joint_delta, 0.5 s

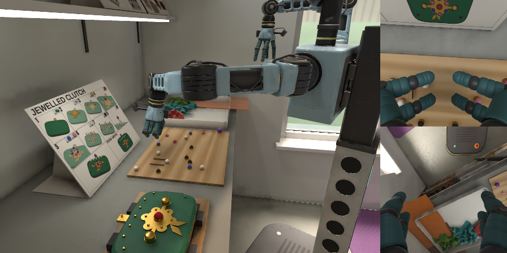R joints -1 140 24 115 -36 84 123, 365 -248 327, 0 0 -100, 0 100 0, 112, tips 19 -66 131, 19 66 131, -19 66 131, -19 -66 131. L joints 92 61 -102 90 -96 76 -28, 529 356 62, 11 8 -99, 52 -86 -1, 22, tips 19 19 109, 19 -19 109, -19 -19 109, -19 19 109. Torso joints 629. Base. Camera -167 1001 476, 58 -73 -36, -78 -62 0

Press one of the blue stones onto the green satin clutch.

R501499500501500500500500 L456411499417493453488499t500500500i500501500m500500500r500500500 B500500500
